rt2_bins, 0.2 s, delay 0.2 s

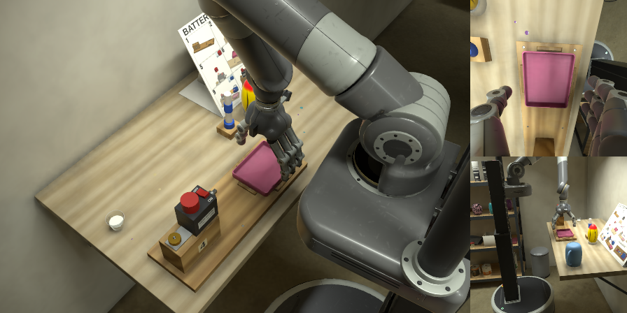R 382 -152 98, 0 0 -100, -99 12 0, 142, tips 0 -84 176, 30 82 178, 0 82 178, -30 82 178. Base. Camera 2 567 1056, 36 -53 -77, -85 -52 -3

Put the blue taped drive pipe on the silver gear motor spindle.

0 129 128 131 128 133 135 51 128 138 127 128 119 128 128 119 128 128 119 128 128 128 128
